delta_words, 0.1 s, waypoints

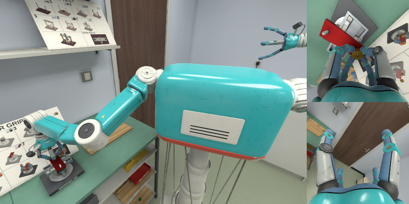R 574 48 781, -79 14 59, 61 8 79, 126, tips 0 -73 123, 72 0 123, 0 72 123, -72 0 123. L -493 551 495, 0 100 1, -71 0 -71, 22, tips 0 16 122, 18 0 122, 0 -19 123, -17 0 123. Base. Camera 668, 0 45 89, 100 -1 0

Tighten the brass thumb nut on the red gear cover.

R right 2 down 1 away 1 tipaway 0 L right 1 up 1 cw 39 close 15t500482489i473500483m500528483r527500482 B500500500
